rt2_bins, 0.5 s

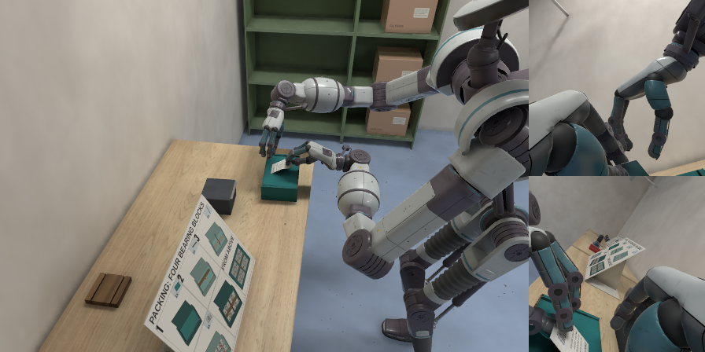R 680 -198 132, 9 40 -91, 20 89 41, 40, tips 22 28 153, 30 88 155, 6 88 154. L 598 -180 114, 87 -2 -49, -48 -24 -84, 0, tips 22 -47 153, 29 -64 154, 6 -65 154. Base. Camera 493 1080 1018, 13 -78 -61, -99 -16 -1

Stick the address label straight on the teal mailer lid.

0 126 134 123 128 128 128 170 128 128 128 128 128 128 128 128 128 128 128 117 128 128 128 255 128 128 128 128 128 128 128 128 128 128 128 128
